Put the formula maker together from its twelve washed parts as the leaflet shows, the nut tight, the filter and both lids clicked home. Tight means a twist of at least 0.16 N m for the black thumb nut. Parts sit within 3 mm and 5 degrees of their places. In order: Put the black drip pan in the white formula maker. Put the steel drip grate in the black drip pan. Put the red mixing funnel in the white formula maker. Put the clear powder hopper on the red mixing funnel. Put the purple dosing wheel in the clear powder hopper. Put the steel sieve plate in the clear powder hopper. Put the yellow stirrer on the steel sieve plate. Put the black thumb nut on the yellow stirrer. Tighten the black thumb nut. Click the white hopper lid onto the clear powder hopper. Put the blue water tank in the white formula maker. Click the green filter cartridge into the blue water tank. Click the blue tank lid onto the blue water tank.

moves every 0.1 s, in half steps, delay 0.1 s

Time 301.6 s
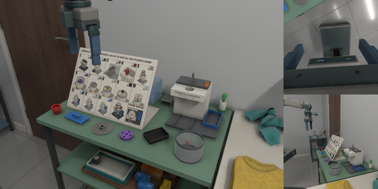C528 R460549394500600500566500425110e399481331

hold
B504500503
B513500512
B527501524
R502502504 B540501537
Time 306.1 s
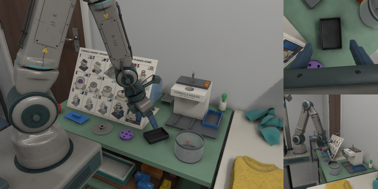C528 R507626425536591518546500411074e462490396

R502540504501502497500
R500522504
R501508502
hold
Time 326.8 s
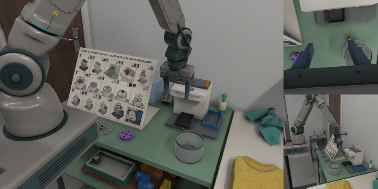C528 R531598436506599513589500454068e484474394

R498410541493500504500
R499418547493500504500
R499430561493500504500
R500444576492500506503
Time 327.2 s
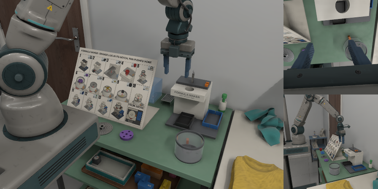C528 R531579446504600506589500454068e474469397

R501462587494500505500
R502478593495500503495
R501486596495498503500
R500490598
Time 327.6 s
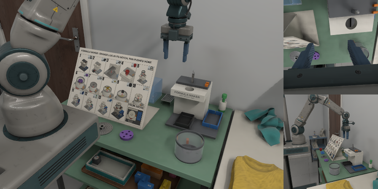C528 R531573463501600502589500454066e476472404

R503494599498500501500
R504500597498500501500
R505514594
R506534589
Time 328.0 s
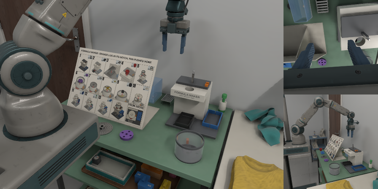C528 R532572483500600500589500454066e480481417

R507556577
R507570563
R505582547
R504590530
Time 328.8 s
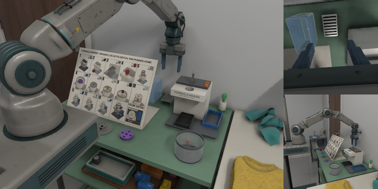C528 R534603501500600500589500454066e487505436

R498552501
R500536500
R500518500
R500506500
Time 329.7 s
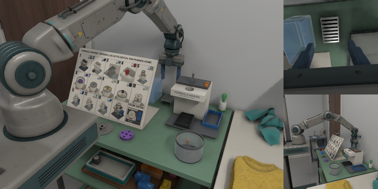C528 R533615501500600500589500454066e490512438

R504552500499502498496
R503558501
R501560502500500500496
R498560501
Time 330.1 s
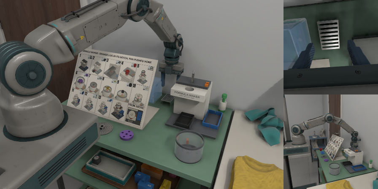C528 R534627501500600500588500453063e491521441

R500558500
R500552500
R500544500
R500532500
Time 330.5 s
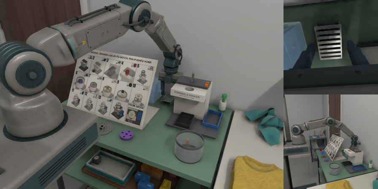C528 R534637501500600500588500453063e492527442

R500524500
hold
R502504499
hold
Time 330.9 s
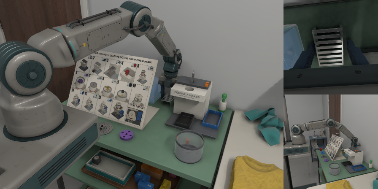C528 R534641501500600500588500453063e492531443

R500500500500500500496
hold
R500500500500500500496
hold
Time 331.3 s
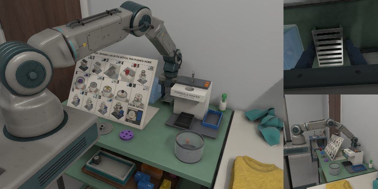C528 R534641501500600500588500453055e492532443

R500500500500500500496
hold
R500500500500500500496
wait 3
R500480500
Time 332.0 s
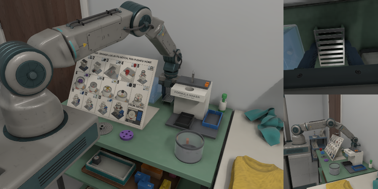C528 R534641501500600500588500453051e492532443

R500458500
R501428502
R498410501
R499398503
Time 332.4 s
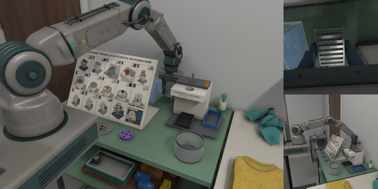C528 R534631501500600500588500453051e492526442

R499398498
R501402493
R502402486
R504404478
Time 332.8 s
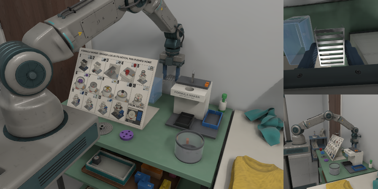C528 R534611500500600500588500453051e489512438

R506404468e495438462
R508412453
R506420441
R498436425
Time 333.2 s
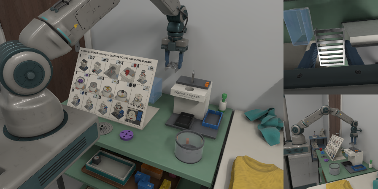C528 R535592493500600500588500453051e487499430

R491452415
R488468405
R486480402
R481492400
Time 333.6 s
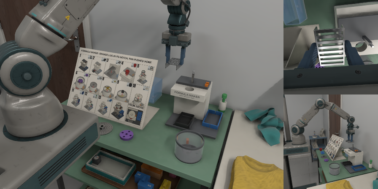C528 R533583473500600500588500453051e482481415

R477504402
R477516404
R478526408
R478538412
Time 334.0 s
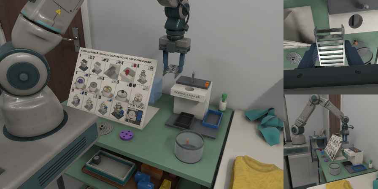C528 R529585455500600500588500453051e479475407

R478548415
R479562423
R482574433
R485586447e537524497
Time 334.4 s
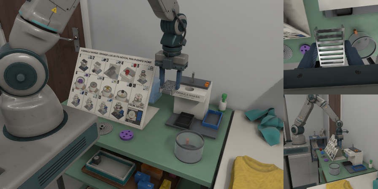C528 R525596439500600500588500453051e478472400

R486592458
R489596470500498500500
R492596479
R495596489
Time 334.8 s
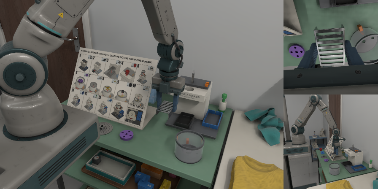C528 R522617430500600500589500454051e489482403

R498594496
R500586500
R500572500
R502552499
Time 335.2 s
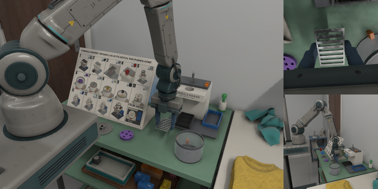C528 R522634430500600500589500454051e496492408

R502536499
R499522498
R500510500
R500504500
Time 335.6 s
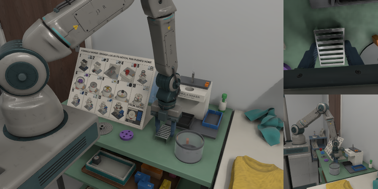C528 R522641430500600500589500454051e500498411

R500502500
R500502500
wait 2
R500500500500500500504
R500500500500500500514
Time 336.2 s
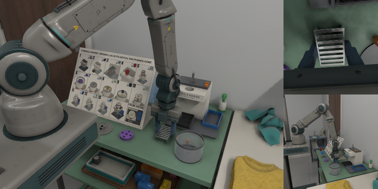C528 R522641430500600500589500454051e500499412

R500500500500500500512
R500500500
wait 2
R498498496504500498500
R496496493509500496500
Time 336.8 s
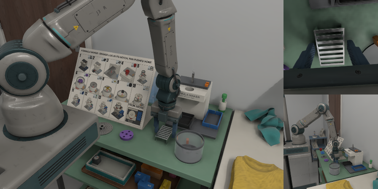C528 R522641430500600500589500454063e500499412

R493494486516500492500
R490494480520500490500
R489496479521500489500
R490498480521500489500
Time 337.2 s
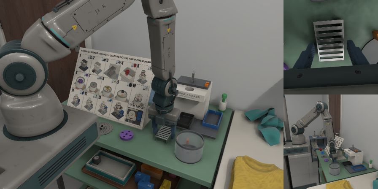C528 R520640426507599513589500454063e502497403

R494500483520500490500
R494500487518500491500
R496500491513500494500
R495502494509500496500
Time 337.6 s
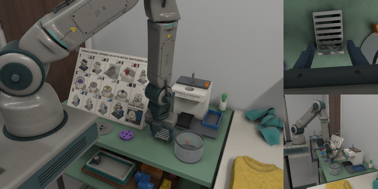C528 R519640423513596525589500454063e505497395

hold
hold
hold
R499500498500500500494
hold
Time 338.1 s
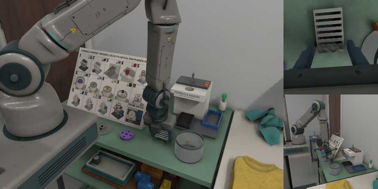C528 R518640423514595527589500454063e505498394

hold
R500500500500500500494
hold
R501498502500500500494
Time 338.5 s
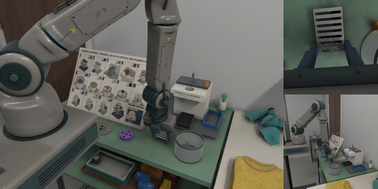C528 R518640423514595527589500454052e505498394

hold
hold
R500500500
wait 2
R503488501
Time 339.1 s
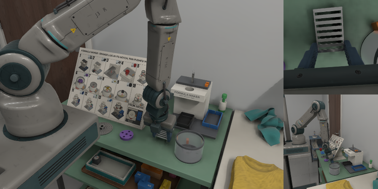C528 R518640423514595527589500454051e505498394

R507476505
R516462514
R527458522
R543464528
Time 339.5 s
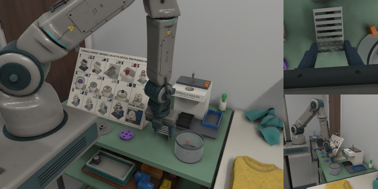C528 R522634425514595527589500454051e502492392

R554476531
R557486534
R554492536
R547496541
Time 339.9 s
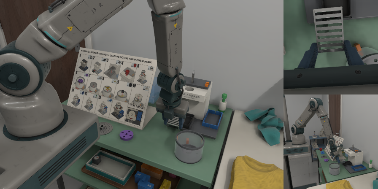C528 R533630432514595527589500454051e503493390

R543498546
R535502543
R529504535
R518504527
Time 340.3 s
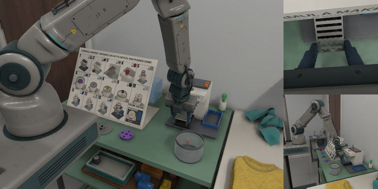C528 R540630440514595527589500454051e505496392

R513502521
R504502512
hold
R500500500
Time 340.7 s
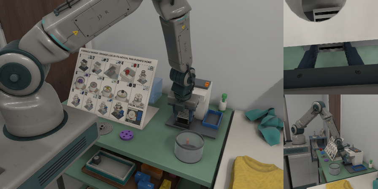C528 R542631443514595527589500454051e505498395

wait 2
R500500500
R501502502500498500500
R500502504
R500502504
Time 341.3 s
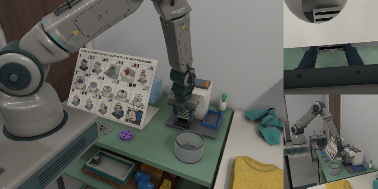C528 R542631444514595527589500455051e506499395

R499502503
R500504500
R502506499
R501506502
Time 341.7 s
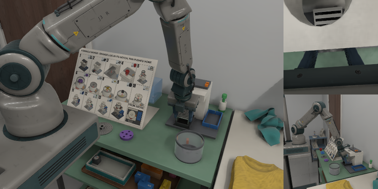C528 R542632444514595527589500455051e506499395

R500506500
R500506500
R502506499
R500506500
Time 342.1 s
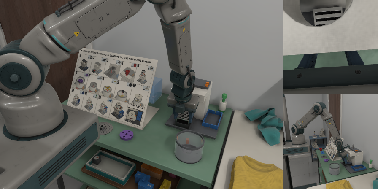C528 R542634444514595527589500455051e507501396

R500506500
R500506500
R500504500
hold
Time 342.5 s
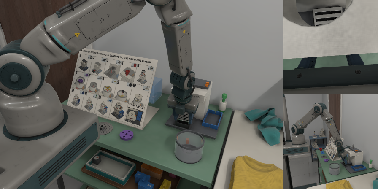C528 R542635444514595527589500455051e507502396

hold
R500502500
R500504500
hold
R500500500
